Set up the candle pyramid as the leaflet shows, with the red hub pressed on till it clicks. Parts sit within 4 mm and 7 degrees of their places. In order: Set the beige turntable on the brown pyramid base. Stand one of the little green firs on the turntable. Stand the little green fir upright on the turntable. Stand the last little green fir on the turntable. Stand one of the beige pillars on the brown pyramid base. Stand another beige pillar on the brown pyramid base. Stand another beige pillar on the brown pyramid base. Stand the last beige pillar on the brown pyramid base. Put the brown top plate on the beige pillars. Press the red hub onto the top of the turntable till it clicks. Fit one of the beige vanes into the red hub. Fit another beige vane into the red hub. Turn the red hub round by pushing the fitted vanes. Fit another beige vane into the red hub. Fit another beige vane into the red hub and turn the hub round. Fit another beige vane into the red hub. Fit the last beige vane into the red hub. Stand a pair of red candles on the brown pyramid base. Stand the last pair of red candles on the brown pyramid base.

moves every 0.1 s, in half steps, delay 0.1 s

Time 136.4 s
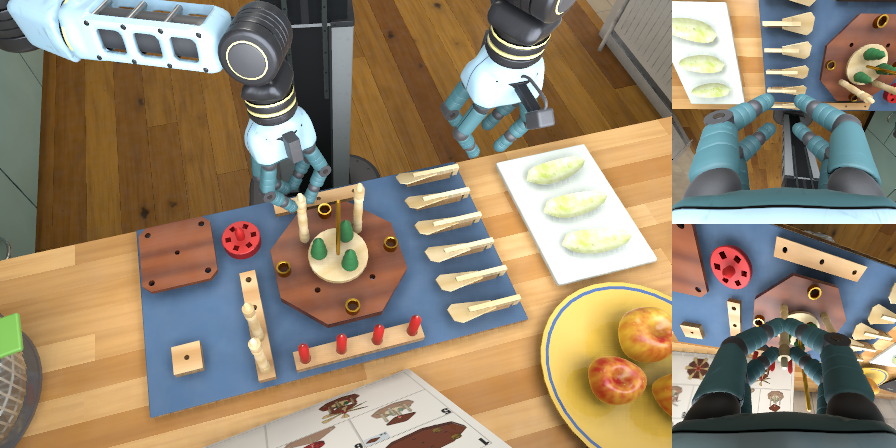C559 R483644350511597480587500549000t519495630i519507630m481513631r481487631e403591383 L544622358500600500403500475020t519518631i519482631m481483631r481518631e594574416

R499506502
R499506502
R498504503
hold
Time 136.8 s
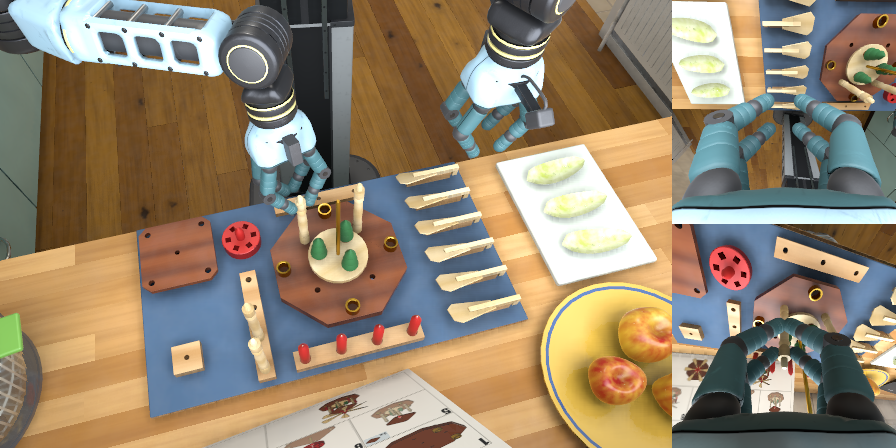C559 R483646350511597480587500549000t519495630i519507630m481513631r481487631e403592383 L544622358500600500403500475020t519518631i519482631m481483631r481518631e594574416

hold
R499500502
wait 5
Rt500504498i500493496m500489496r500511496
Rt500495500i500502499m500497498r500503498
Rt500486501i500512501m500506500r500494500
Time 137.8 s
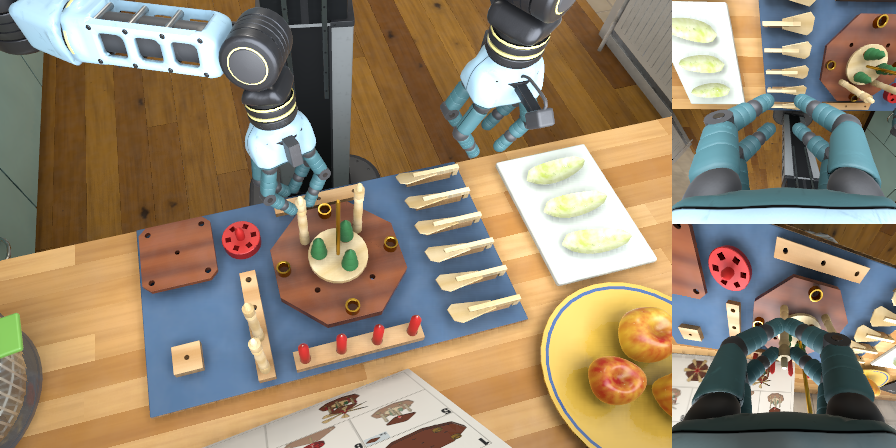C559 R483646350511597480587500549000t519495630i519507630m481513631r481487631e403592383 L544622358500600500403500475020t519518631i519482631m481483631r481518631e594574416

Rt500484501i500515501m500509500r500491500
Rm500509500r500490500
Rm500506500r500494500
Rm500502500
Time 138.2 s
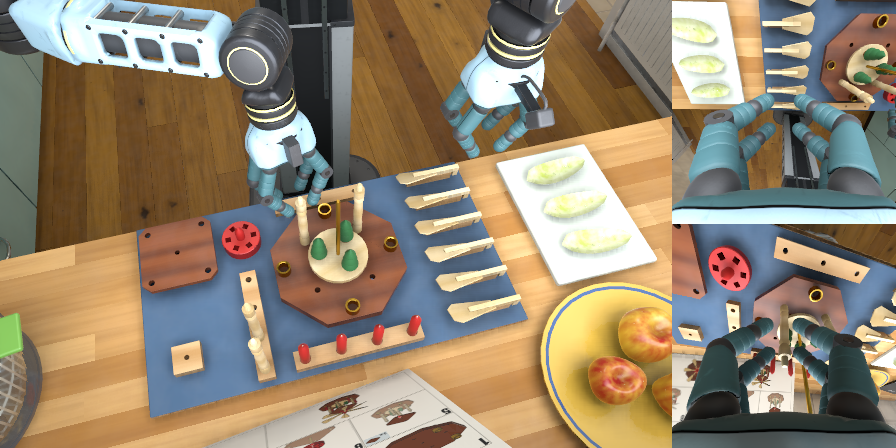C559 R483646350511597480587500549022t519480631i519519631m481520631r481480631e403592383 L544622358500600500403500475020t519518631i519482631m481483631r481518631e594574416

hold
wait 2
R498496503
R495492504
R494482506
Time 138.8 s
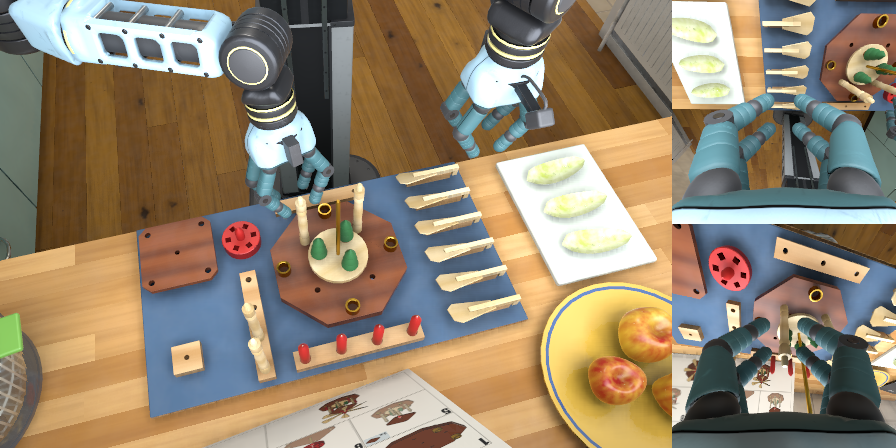C559 R483646350511597480587500549027t519478631i519522631m481522631r481478631e403592383 L544622358500600500403500475020t519518631i519482631m481483631r481518631e594574416

R494470506
R492460505
R492458505
R492462505
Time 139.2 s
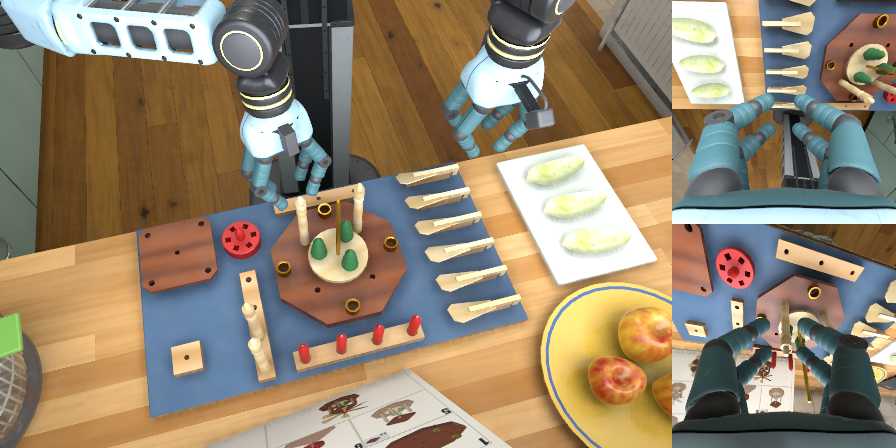C559 R482641351511597480587500549027t519478631i519522631m481522631r481478631e402590384 L544622358500600500403500475020t519518631i519482631m481483631r481518631e594574416

R494472506
R495482504
R498492503
hold
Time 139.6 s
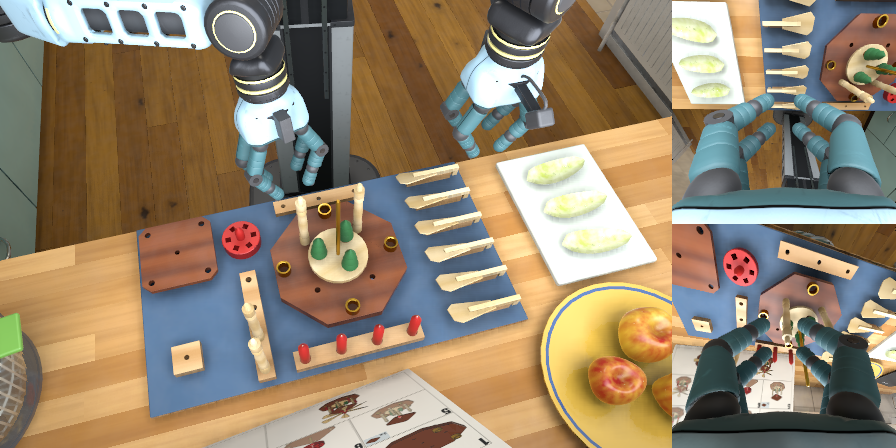C559 R481636351511597480587500549027t519478631i519522631m481522631r481478631e401588384 L544622358500600500403500475020t519518631i519482631m481483631r481518631e594574416

hold
R494498499500502500500
R487496494
R477494488500506500500
R470492481498508499500
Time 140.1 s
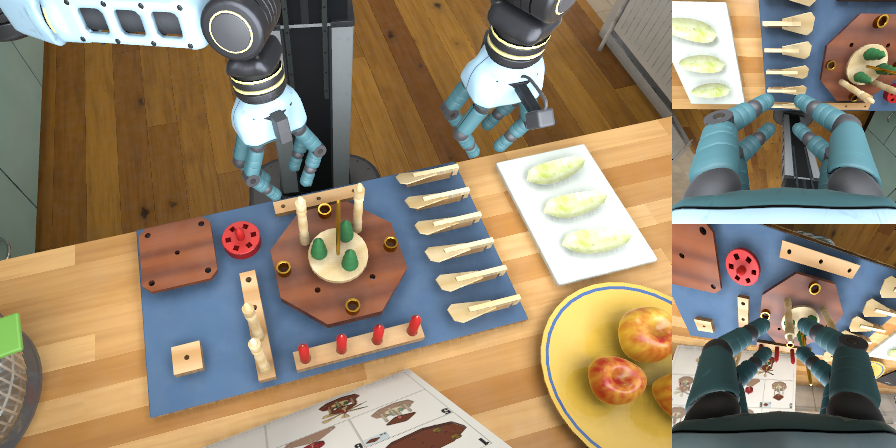C559 R480636351511597480588500548027t519478631i519522631m481522631r481478631e401588384 L544622358500600500403500475020t519518631i519482631m481483631r481518631e594574416

R463492469498512499500
R461494457497514501500
R464496444499514502500
R472496435497514501500
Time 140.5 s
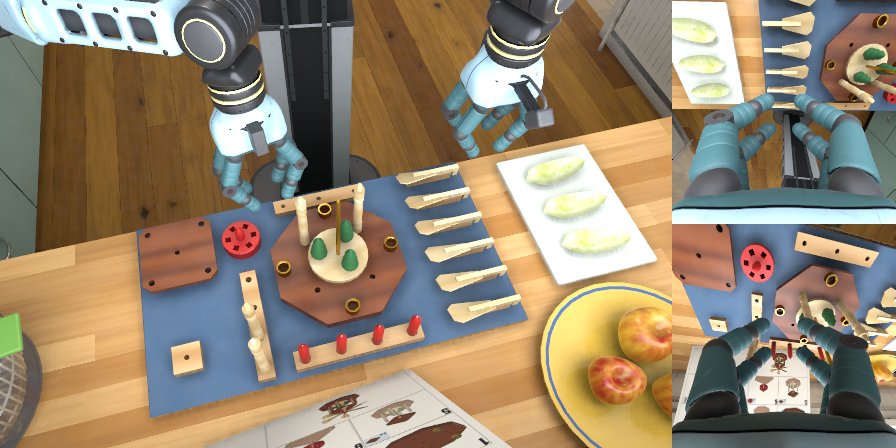C559 R474635344510597478591500542027t519478631i519522631m481522631r481478631e398587385 L544622358500600500403500475020t519518631i519482631m481483631r481518631e594574416

R479500428498514499500
R485504422498512499500e524496492
R488508422498512499500
R489508424496512500500
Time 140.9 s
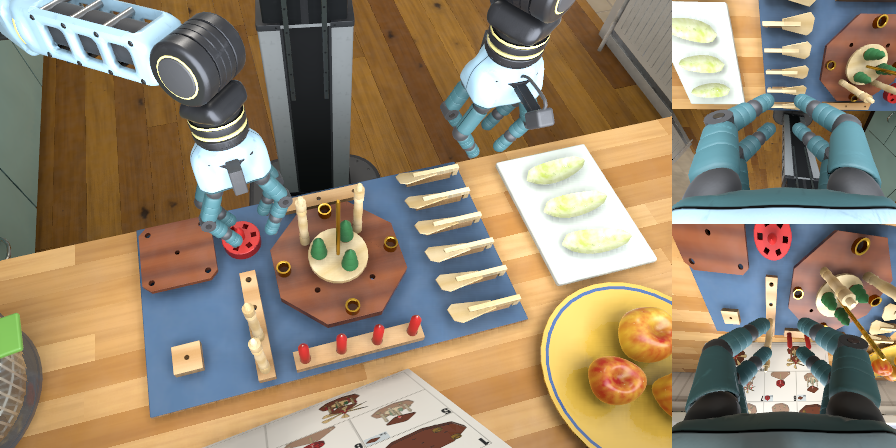C559 R471635331508597478594500535027t519478631i519522631m481522631r481478631e400587384 L544622358500600500403500475020t519518631i519482631m481483631r481518631e594574416

R491512431496510500500
R495516440496508500500
R497518453
R498520466497504501500
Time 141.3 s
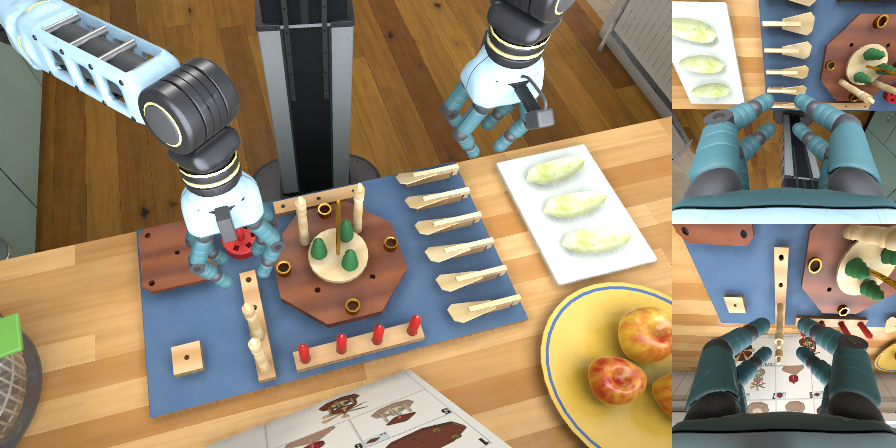C559 R469638319507597476596500529027t519478631i519522631m481522631r481478631e406588382 L544622358500600500403500475020t519518631i519482631m481483631r481518631e594573416

R500522477
R500522486
R500522493
R498520499
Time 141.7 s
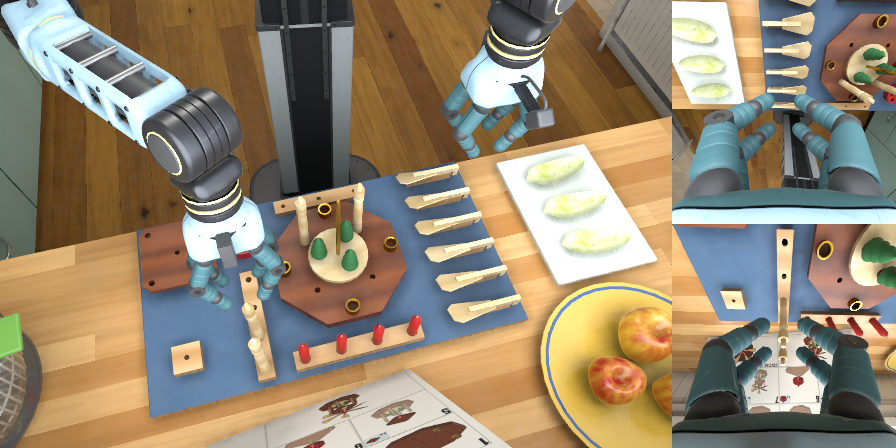C559 R469642314506597476596501528027t519478631i519522631m481522631r481478631e410589381 L544622358500600500403500475020t519518631i519482631m481483631r481518631e594573416

R499520502
R498518503
R498516503
R498512503
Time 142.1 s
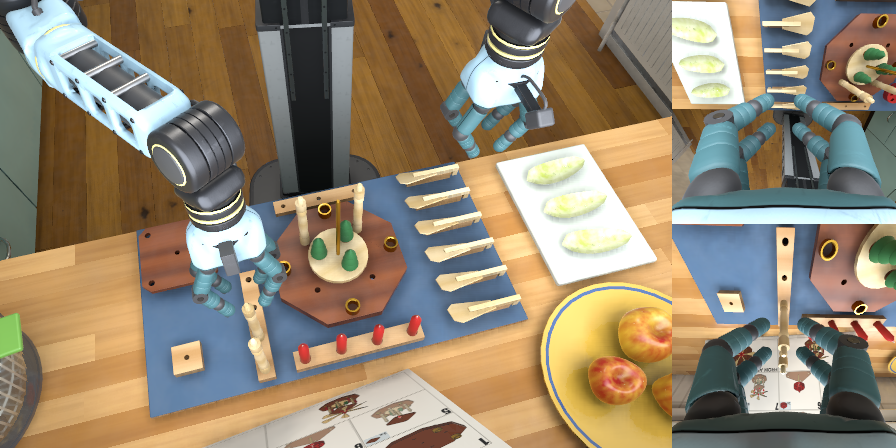C559 R469645314506597475596501528027t519478631i519522631m481522631r481478631e410591381 L544622358500600500403500475020t519518631i519482631m481483631r481518631e594573416

R498508503
R499506502
hold
hold
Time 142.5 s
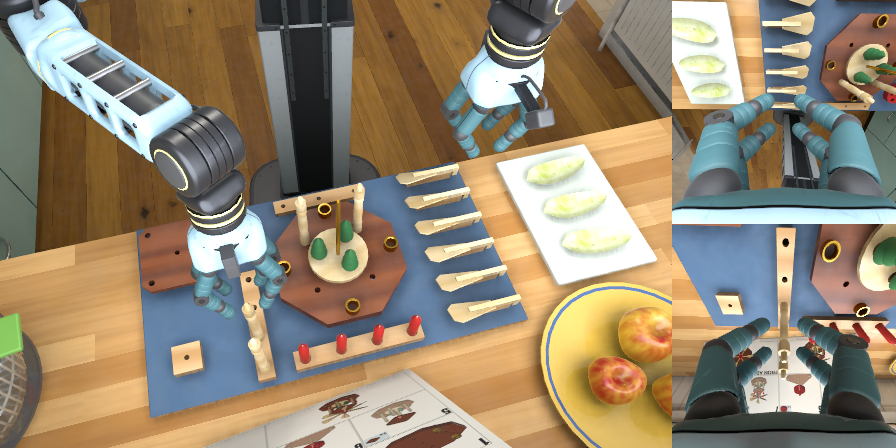C559 R469647314506597475596501528027t519478631i519522631m481522631r481478631e410592381 L544622358500600500403500475020t519518631i519482631m481483631r481518631e594573416

hold
hold
R498498503
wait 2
R498500503m500499500r500501500
R498502503m500499500r500501500
R498504503t500504499i500494499m500495499r500505499
R499506502t500502500i500498500m500498500r500503500
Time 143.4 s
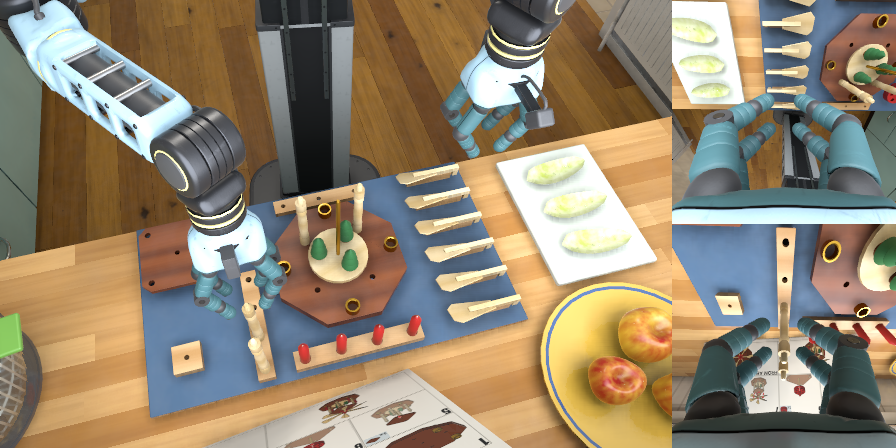C559 R469647314506597475596501528027t519478631i519522631m481522631r481478631e410592381 L544622358500600500403500475020t519518631i519482631m481483631r481518631e594573416

R499506502t500503499i500495499m500496499r500504499
Rt500499500i500501500m500501500r500499500
R498502503t500500501m500500501r500500501
Rt500503501i500497501m500497501r500503501
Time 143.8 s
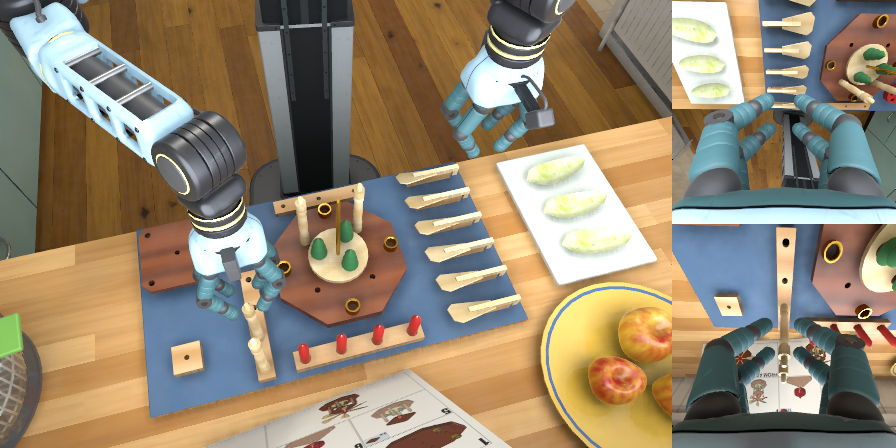C559 R469648314506597475596501528021t519481630i519518630m481519630r481481630e410592381 L544622358500600500403500475020t519518631i519482631m481483631r481518631e594573416

hold
Rt500505500m500495500r500505500
Rt500506500i500495500m500495500r500505500
Rt500506500i500494500m500495500r500505500
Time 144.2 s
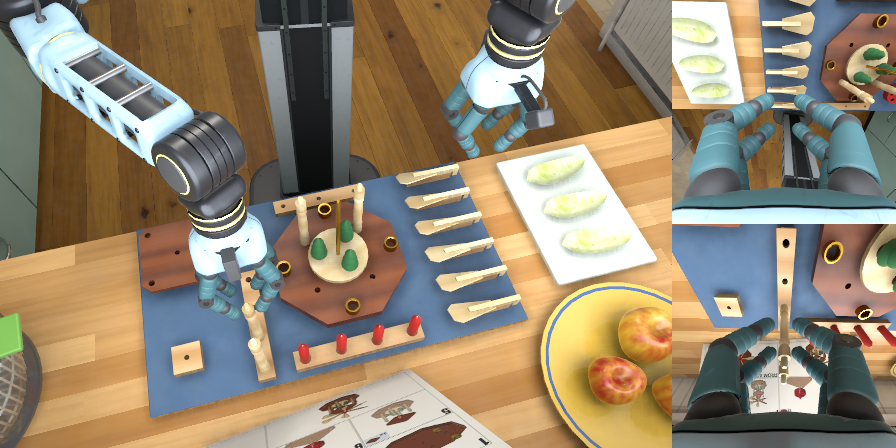C559 R469649314506597475596501528016t519484631i519516631m481516631r481484631e410593381 L544622358500600500403500475020t519518631i519482631m481483631r481518631e594573416

Rt500506500m500495500r500505500
Rt500506500i500495500m500500499r500500499
Rt500506500i500494500
Rt500505500i500494500m500500499r500500499
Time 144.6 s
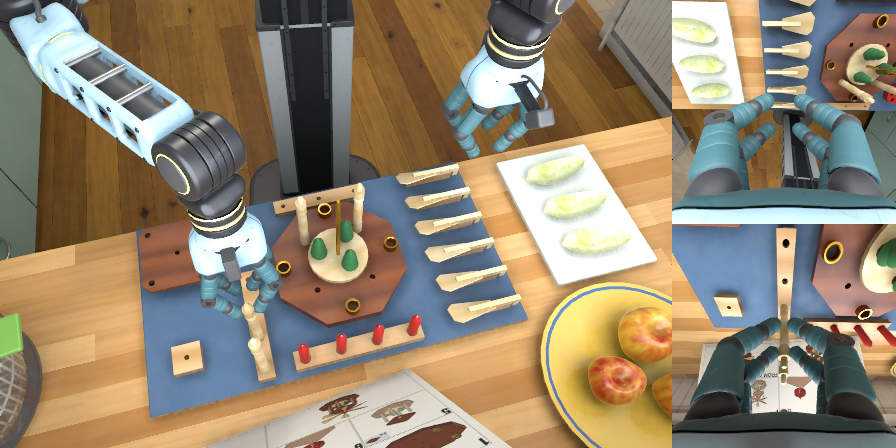C559 R469649314506597475596501528004t519491631i519511631m481514632r481486632e410592381 L544622358500600500403500475020t519518631i519482631m481483631r481518631e594573416

Rt500501499i500498499m500497499r500503499
Rt500503498i500495497m500492498r500508498
Rt500506496i500490494m500487495r500513495
Rt500507497
Rt500506497
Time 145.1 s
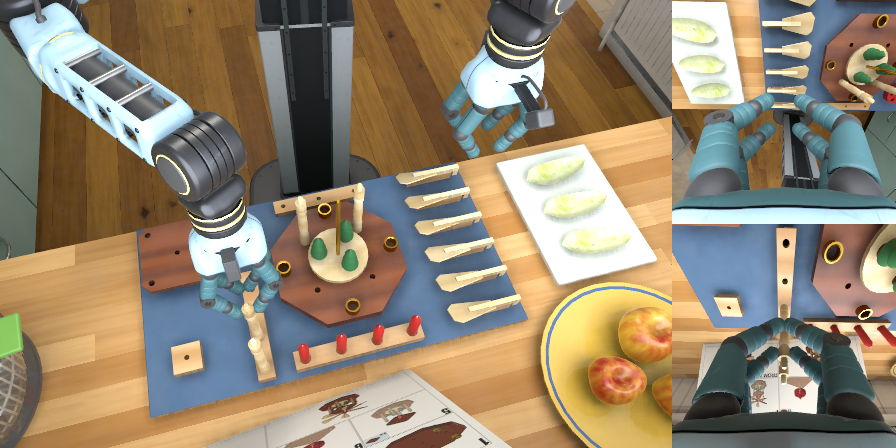C559 R469649314506597475596501528000t519494631i519507630m481513631r481487631e410593381 L544622358500600500403500475020t519518631i519482631m481483631r481518631e594573416

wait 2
R499496502
R499492502
R498488503
R498486503
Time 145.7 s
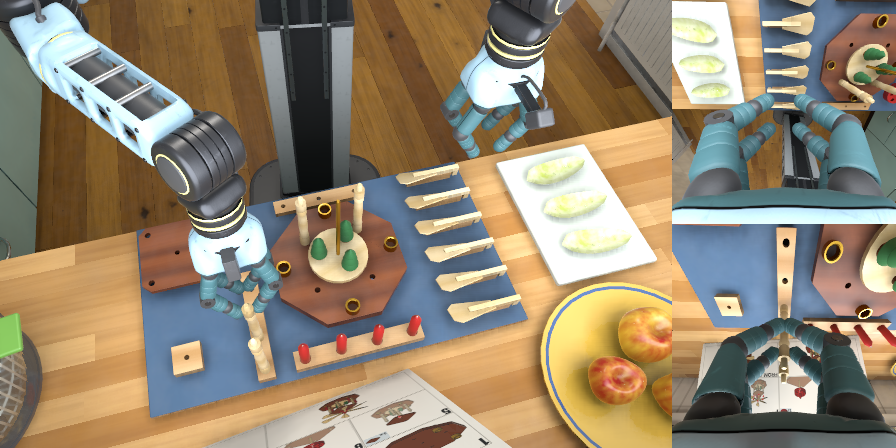C559 R469648314506597475596501528000t519495630i519506630m481513631r481487631e410592381 L544622358500600500403500475020t519518631i519482631m481483631r481518631e594573416

R500480504
R500474504
R502466508
R504460509
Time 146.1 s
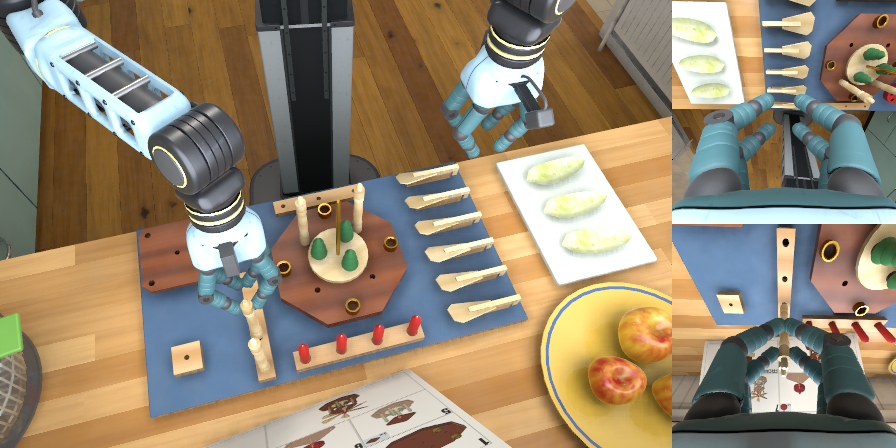C559 R469645314506597475596501528000t519495630i519506630m481513631r481487631e410591381 L544622358500600500403500475020t519518631i519482631m481483631r481518631e594573416

R509458513500498500500
R514460516500496500500
R523464517500492500500
R532470517500486500500
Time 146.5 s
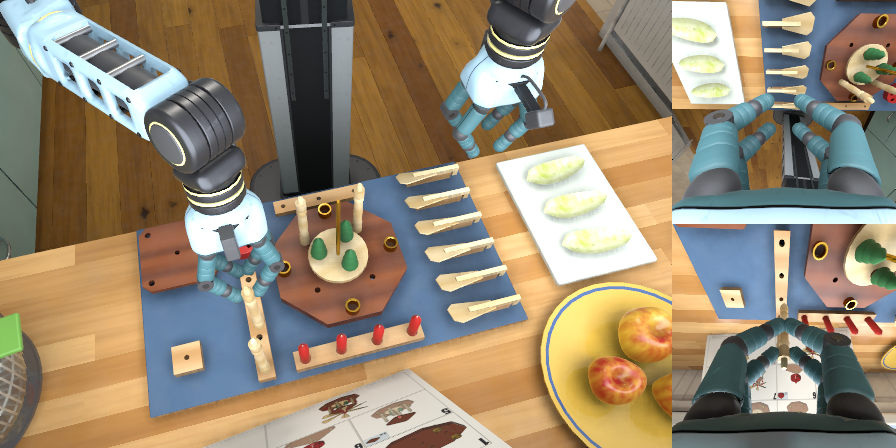C559 R471638316507597475596501529000t519495630i519506630m481513631r481487631e410588381 L544622358500600500403500475020t519518631i519482631m481483631r481518631e594573416

R543480515501480498500
R551488516500476500500
R559492516500474500500
R565494517498472499500
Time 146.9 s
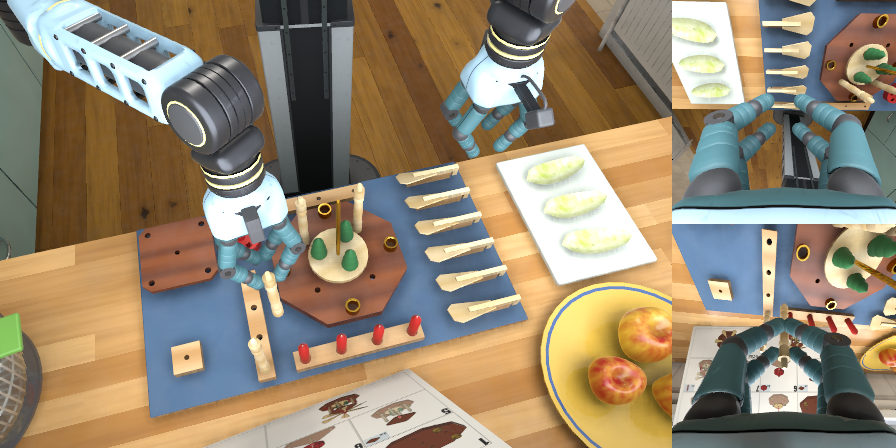C559 R478635318509597476592500539000t519495630i519506630m481513631r481487631e413587381 L544622358500600500403500475020t519518631i519482631m481483631r481518631e594573416

R565496517498470499500
R563496516498468499500
R561496515500466500500
R559496516500464500500
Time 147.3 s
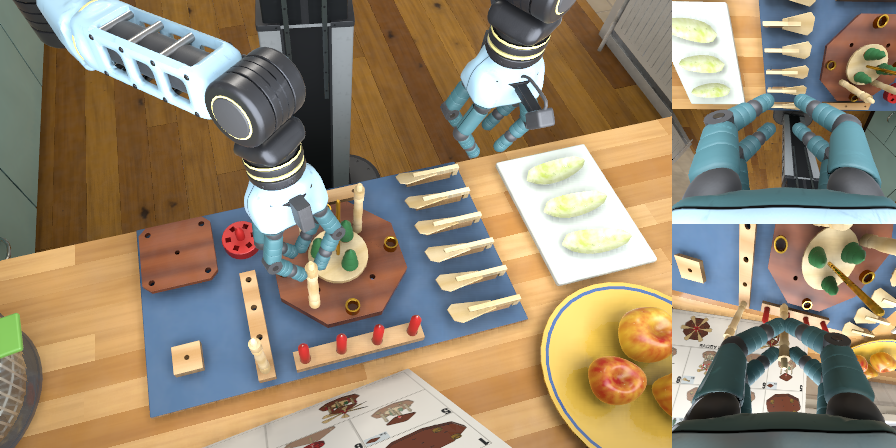C559 R489634321513597478584501555000t519495630i519506630m481513631r481487631e421587380 L544622358500600500403500475020t519518631i519482631m481483631r481518631e594573416

R558496517501462498500
R555498518499462497500
R549498519498462499500
R543500522498466499500
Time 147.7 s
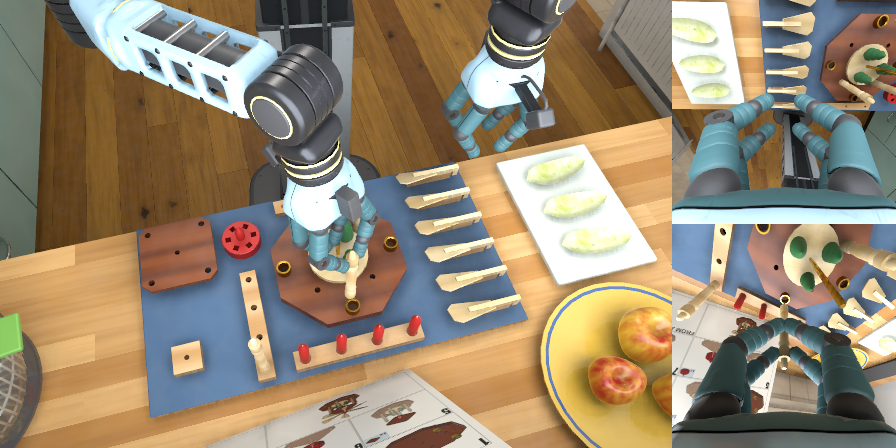C559 R500633323518597482569500572000t519495630i519506630m481513631r481487631e429587380 L544622358500600500403500475020t519518631i519482631m481483631r481518631e594573416

R532502525500470500500
R521506527500476500500
R510510530500482500500
R500512533498488499500
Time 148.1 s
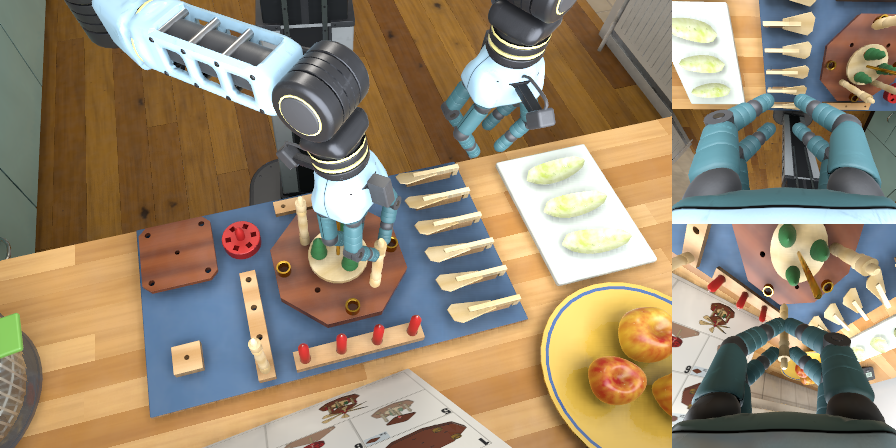C559 R507634327521597486554500584000t519495630i519506630m481513631r481487631e434587381 L544622358500600500403500475020t519518631i519482631m481483631r481518631e594573416

R494512532
R491512530500496500500
R492514524501496498500
R494516517
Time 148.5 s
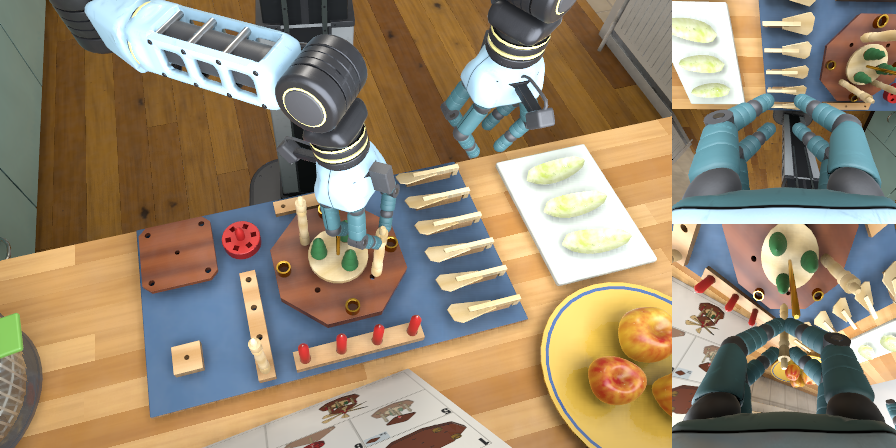C559 R507636332522597486550501587000t519495630i519506630m481513631r481487631e430589380 L544622358500600500403500475020t519518631i519482631m481483631r481518631e594573416

R496516510
R499514506
R498514503
R498512503
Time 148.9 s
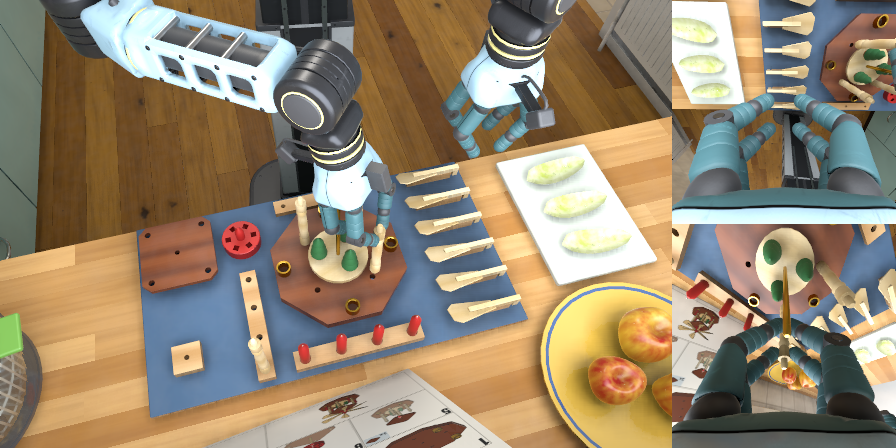C559 R507639334523596487548500587000t519495630i519506630m481513631r481487631e428590380 L544622358500600500403500475020t519518631i519482631m481483631r481518631e594573416

R496510502
R495508504
R495506504
hold
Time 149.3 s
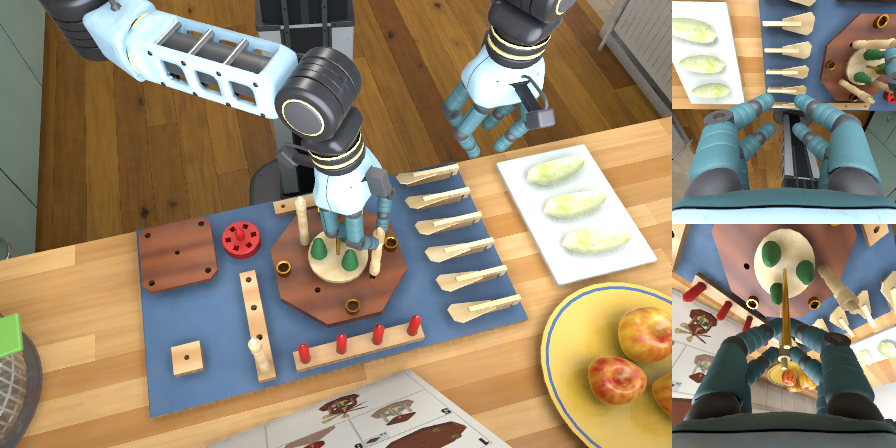C559 R507641334523596487548500587000t519495630i519506630m481513631r481487631e428591380 L544622358500600500403500475020t519518631i519482631m481483631r481518631e594573416

hold
R499500502
hold
hold
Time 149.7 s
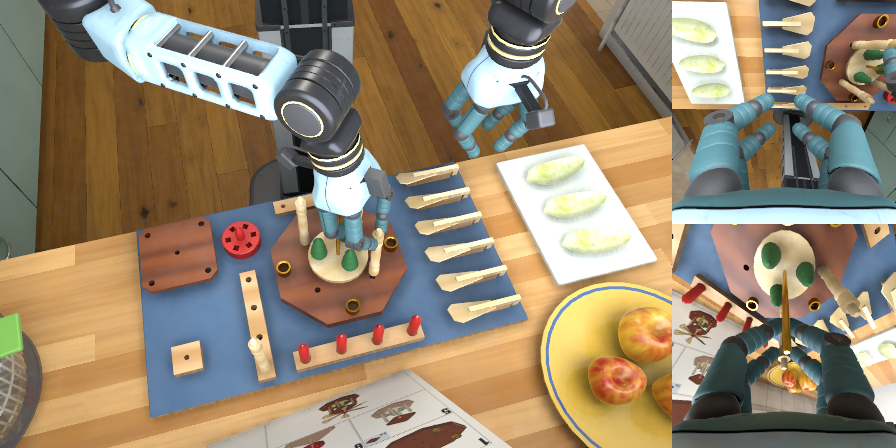C559 R507642334523596487548500587000t519495630i519506630m481513631r481487631e427592380 L544622358500600500403500475020t519518631i519482631m481483631r481518631e594573416

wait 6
R496500502
hold
R496502502
R496502502
R496504502
R496504502
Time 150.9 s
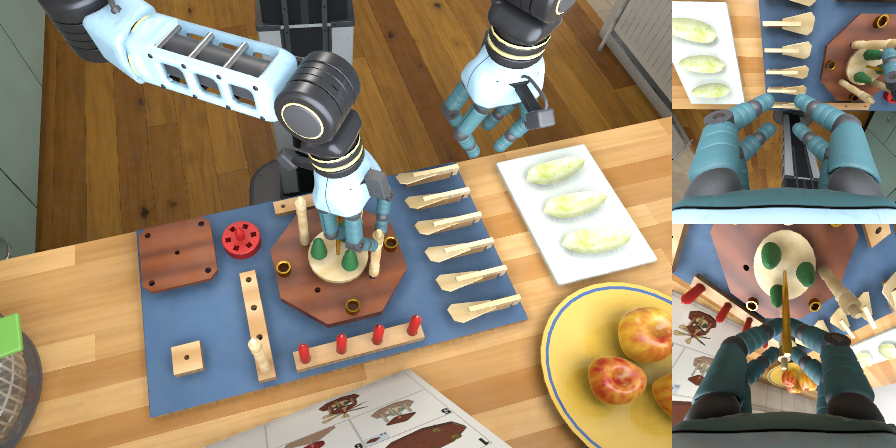C559 R507643334523596487548500587000t519495630i519506630m481513631r481487631e427592380 L544622358500600500403500475020t519518631i519482631m481483631r481518631e594573416

R496506502
R498506503
R498506503
R498506503
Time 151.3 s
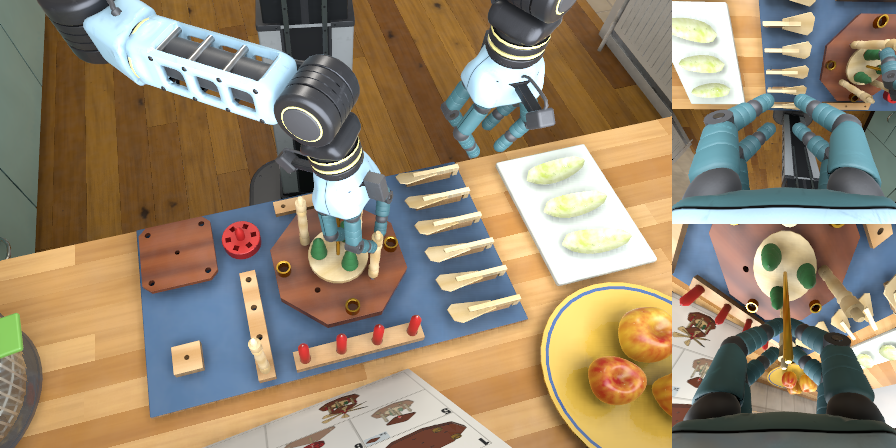C559 R506644334523596487548500587000t519495630i519506630m481513631r481487631e427592380 L544622358500600500403500475020t519518631i519482631m481483631r481518631e594573416

R496506502
R496508502
R496508502
R497506501
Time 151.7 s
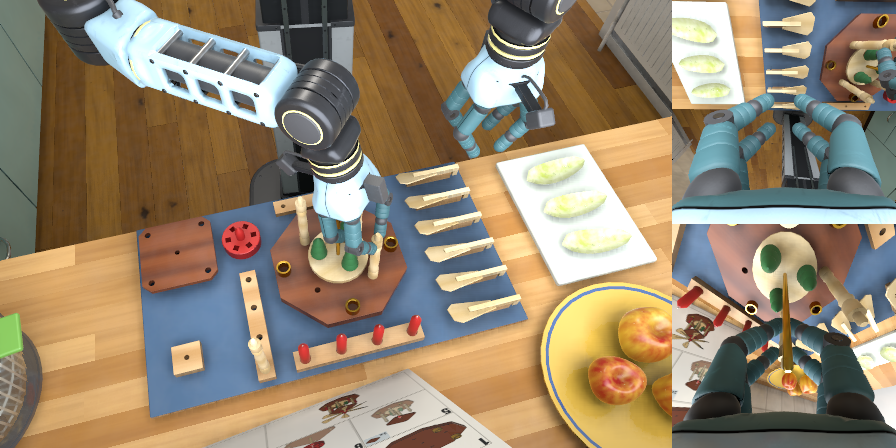C559 R506645334523596487548500587000t519495630i519506630m481513631r481487631e427593380 L544622358500600500403500475020t519518631i519482631m481483631r481518631e594573416

R497504501
hold
hold
hold
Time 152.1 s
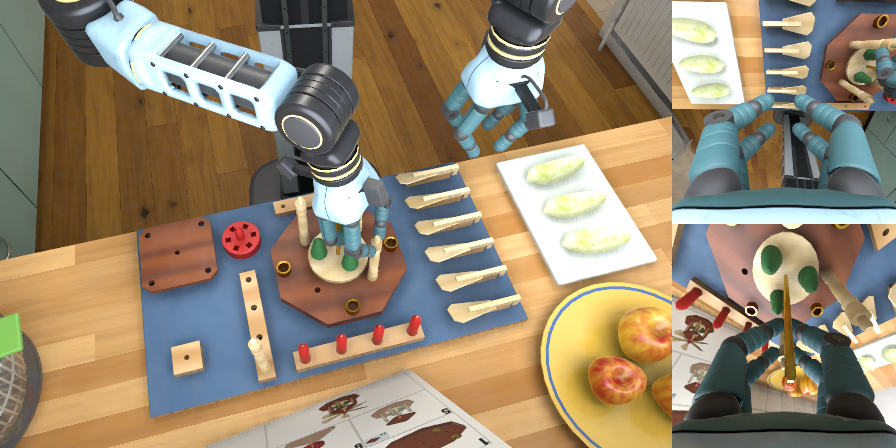C559 R506646334523597487548500587000t519495630i519506630m481513631r481487631e427594380 L544622358500600500403500475020t519518631i519482631m481483631r481518631e594573416

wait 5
Rt500504498i500493496m500490496r500510496
Rt500497500i500501499m500497499r500503499
Rt500489501i500510501m500504500r500496500
Rt500486501i500513501m500507500r500493500
Rm500507500r500493500
hold
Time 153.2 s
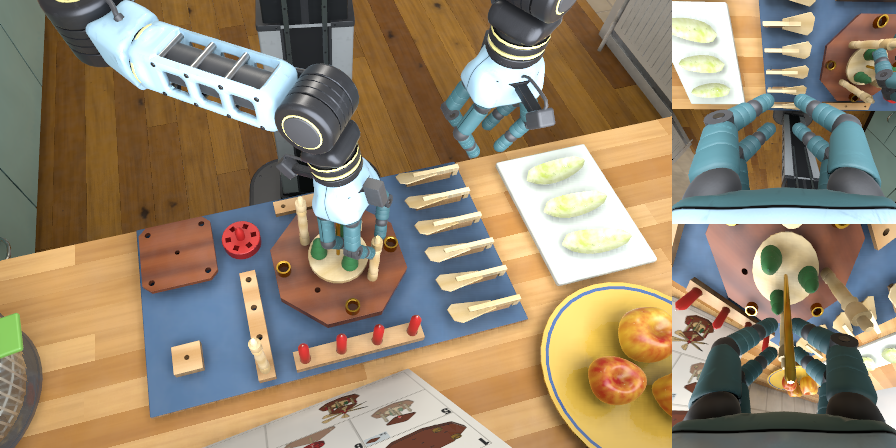C559 R506646334523596487548500587015t519484631i519515631m481517631r481483631e427594380 L544622358500600500403500475020t519518631i519482631m481483631r481518631e594573416

Rm500502500r500498500
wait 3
R498496503
R499490502
R499478502
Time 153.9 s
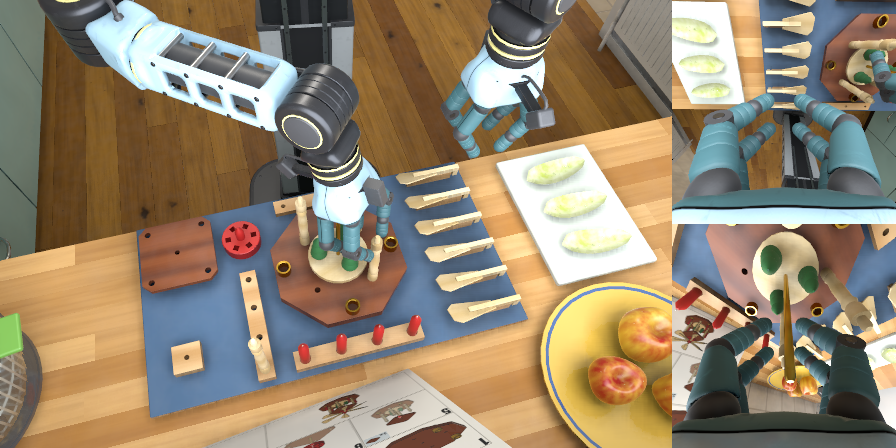C559 R506646334523596487548500587023t519480631i519520631m481520631r481480631e427594380 L544622358500600500403500475020t519518631i519482631m481483631r481518631e594573416

R502466501
R502458501
R502454501
R502460501
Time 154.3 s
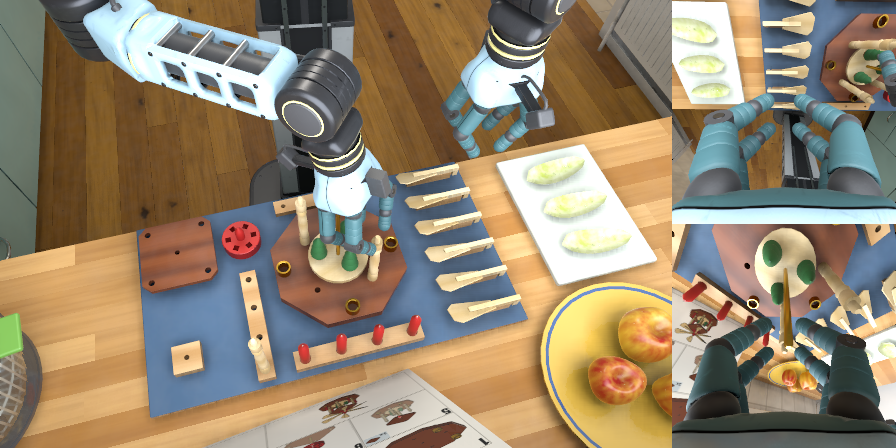C559 R507641334523596487548500587023t519480631i519520631m481520631r481480631e428591380 L544622358500600500403500475020t519518631i519482631m481483631r481518631e594573416

R502468501
R501480503
hold
hold
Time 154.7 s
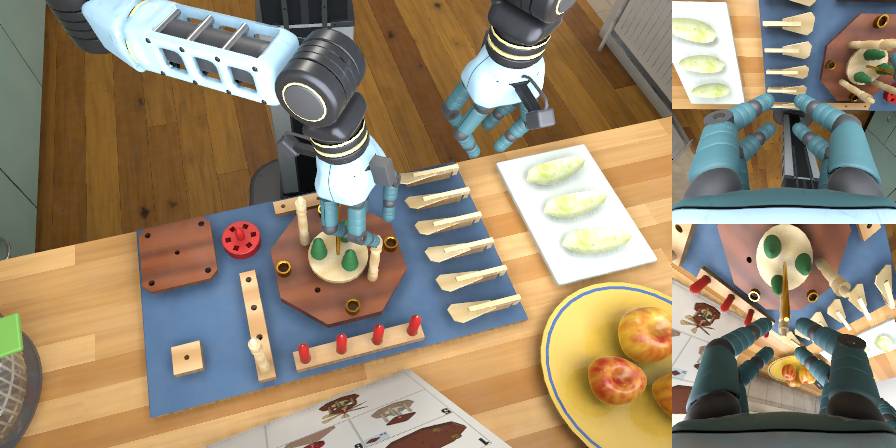C559 R508635333523596487548500587023t519480631i519520631m481520631r481480631e429589380 L544622358500600500403500475020t519518631i519482631m481483631r481518631e594573416

hold
R497496498
R496492491
R496486481500502500500
R494482472498504499500
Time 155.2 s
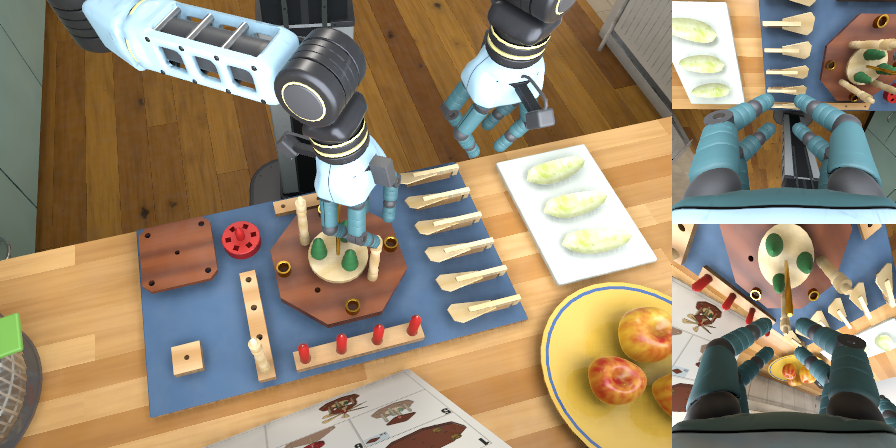C559 R507635332523597487549500587023t519480631i519520631m481520631r481480631e429588380 L544622358500600500403500475020t519518631i519482631m481483631r481518631e594573416

R490478463498506499500
R484478454497506498500
R471480451498508496500
R462484452496508495500t500499500i500501500m500501500r500499500
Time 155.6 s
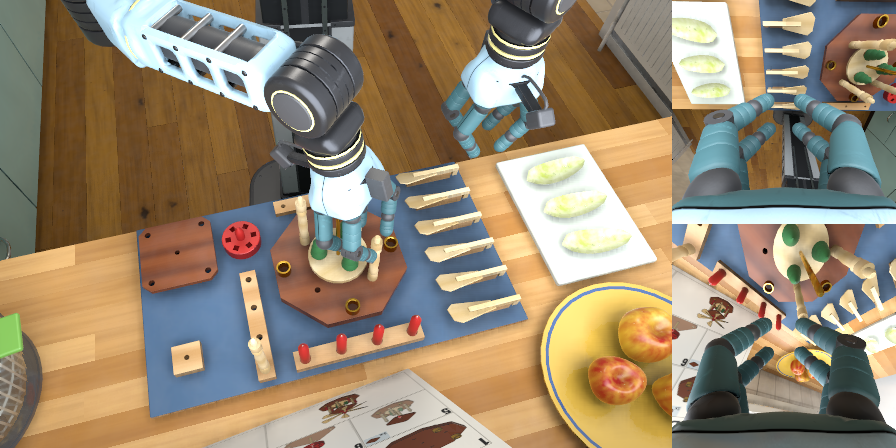C559 R506631325523596486551500586023t519480631i519520631m481520631r481480631e433586380 L544622358500600500403500475020t519518631i519482631m481483631r481518631e594573416

R448492455495510497500
R439502457497510498500t500498500i500502500
R430506461497510498500t500499500m500501500r500499500
R426508463498512496500t500499500m500501500r500499500
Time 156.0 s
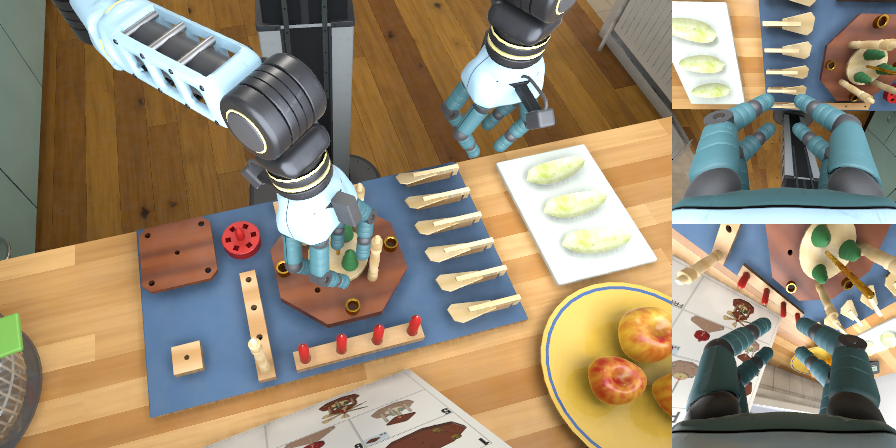C559 R497630317524596483556501583026t519479631i519521631m481521631r481479631e430586380 L544622358500600500403500475020t519518631i519482631m481483631r481518631e594573416

R425510465498512496500
R427514466497512498500
R428518464498512499500
R428520464498514499500
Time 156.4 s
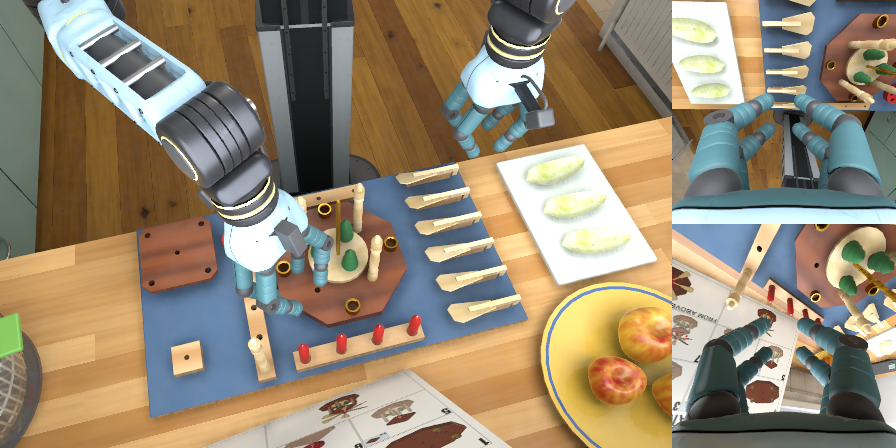C559 R485632310525595480562501579027t519478631i519522631m481522631r481478631e423587380 L544622358500600500403500475020t519518631i519482631m481483631r481518631e594573416

R433522467498514499500
R440524472498512499500
R454528478498508499500
R465528485
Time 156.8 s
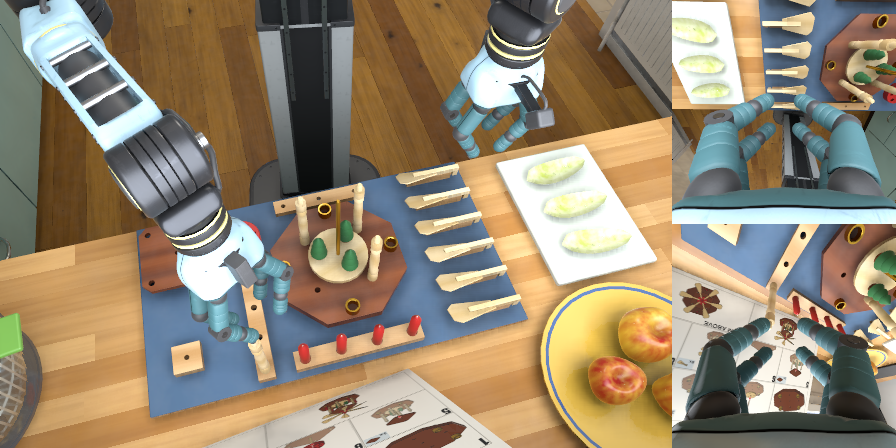C559 R474637303524595478567500574027t519478631i519522631m481522631r481478631e419589380 L544622358500600500403500475020t519518631i519482631m481483631r481518631e594573416

R479528492
R488526497
R494524501
R496522502
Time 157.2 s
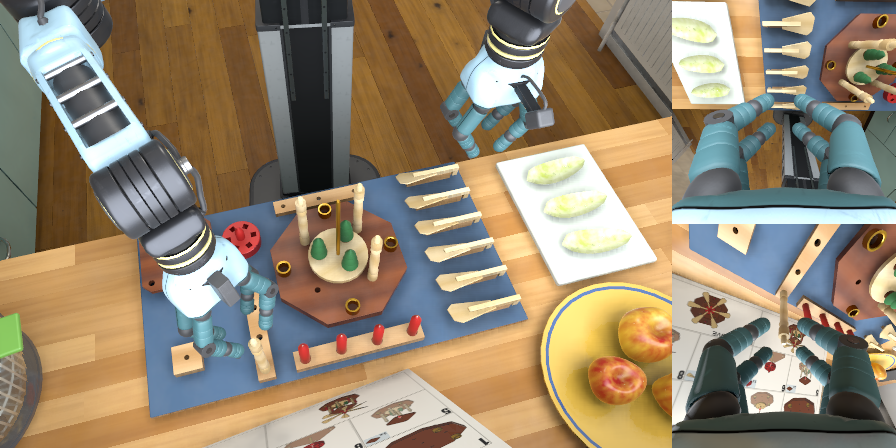C559 R470642301524594477568500573027t519478631i519522631m481522631r481478631e418591380 L544622358500600500403500475020t519518631i519482631m481483631r481518631e594573416

R498520503
R498518503
R500516504
R500514504
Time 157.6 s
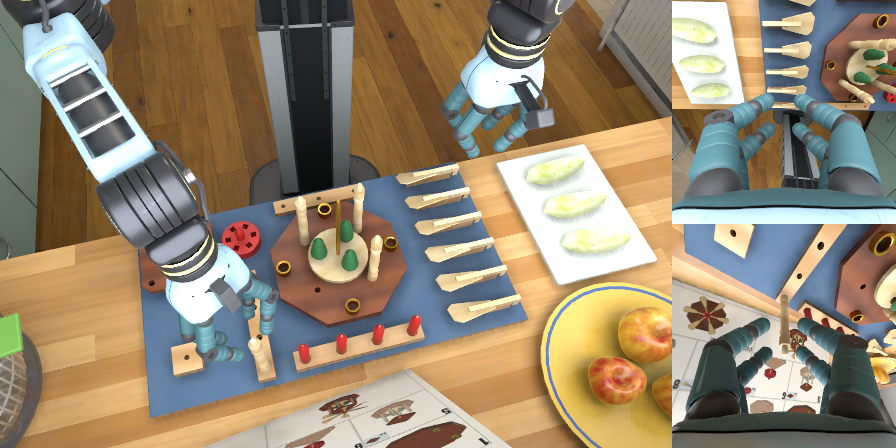C559 R470645301524594477568501573027t519478631i519522631m481522631r481478631e418593380 L544622358500600500403500475020t519518631i519482631m481483631r481518631e594573416

R500510504
R498506503
R498502503500502500500
hold
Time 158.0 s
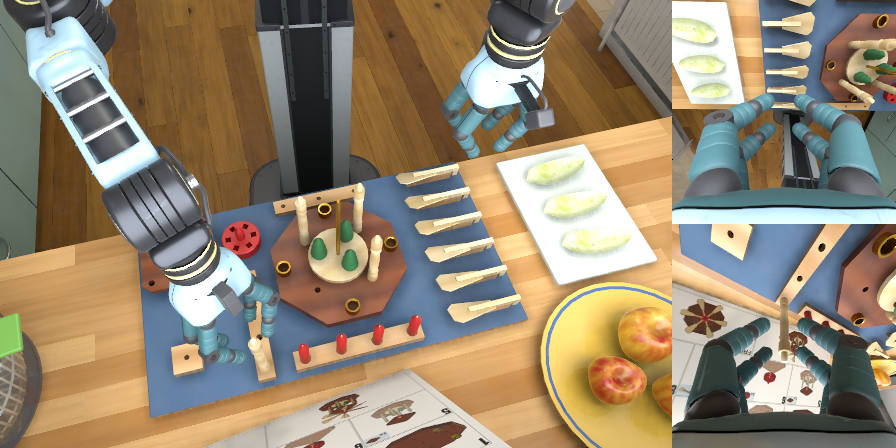C559 R470647301524594477568501573027t519478631i519522631m481522631r481478631e418594380 L544622358500600500403500475020t519518631i519482631m481483631r481518631e594573416

hold
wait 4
R498500503
R498502503t500501500i500499500m500499500r500501500
R498504503t500504499i500494499m500494499r500506499
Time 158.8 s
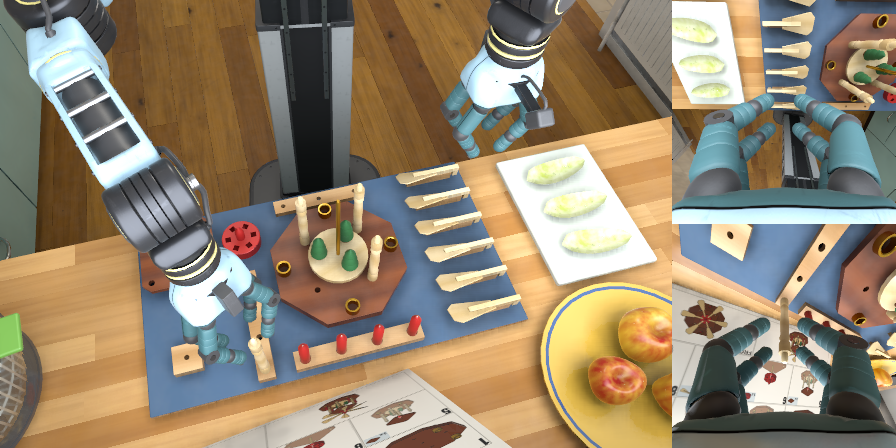C559 R470648301523594477569501572027t519478631i519522631m481522631r481478631e418594380 L544622358500600500403500475020t519518631i519482631m481483631r481518631e594573416

R498504503t500501500i500499500m500499500r500501500
R498504503t500504499i500495499m500495499r500505499
Rt500500501i500501500m500501500r500499500
R500502504
